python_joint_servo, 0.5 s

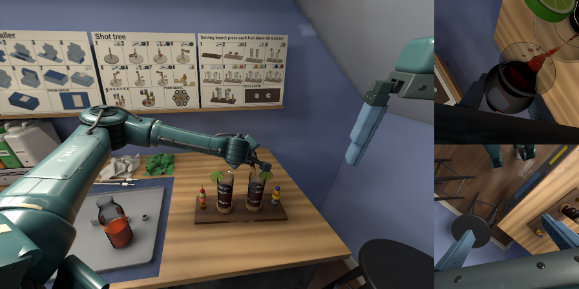R joints 120 29 -72 100 -55 115 -97, 338 -101 406, 0 0 -100, 0 100 0, 110. L joints 101 38 -108 105 34 -66 148, 622 166 195, 85 8 -52, -49 51 -71, 58. Torso joints 436. Base. Head 26 29. Camera 112 40 511, 79 38 -48, 43 -90 0
right.servo_j([2.098, 0.513, -1.254, 1.745, -0.961, 2.003, -1.693])
right.gripper.move(0.110)
left.servo_j([1.756, 0.662, -1.893, 1.827, 0.596, -1.159, 2.586])
left.gripper.move(0.058)
torso.move(0.436)
base.move(0.000, 0.000, 0.000)
head.move(0.450, 0.499)

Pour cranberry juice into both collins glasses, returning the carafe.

right.servo_j([2.102, 0.512, -1.252, 1.741, -0.959, 2.006, -1.694])
left.servo_j([1.764, 0.673, -1.884, 1.801, 0.688, -1.109, 2.558])
left.gripper.move(0.046)
torso.move(0.435)
